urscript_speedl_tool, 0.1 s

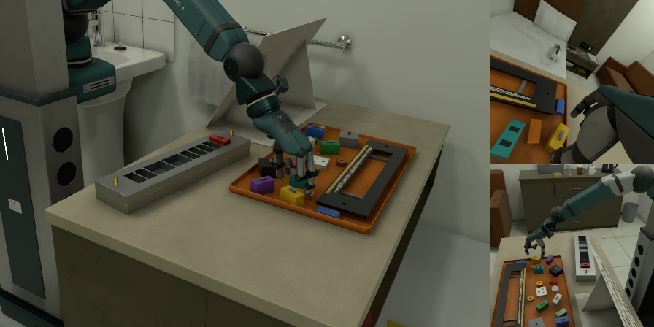R 118 419 823, 13 99 9, 61 0 -80, 41, tips 15 9 125, 15 85 125, 6 43 74. Base. Camera 475, 3 43 90, 100 -6 0

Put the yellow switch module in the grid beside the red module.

speedl(in_tool([-0.010, -0.001, 0.063, 0.00, 0.00, 0.00]), a=5)
rq_move(147)
set_thumb([0.000, 0.000, 0.000])
set_index([0.000, 0.000, 0.000])
set_middle([0.000, 0.000, 0.000])
set_base([0.000, 0.000, 0.00])
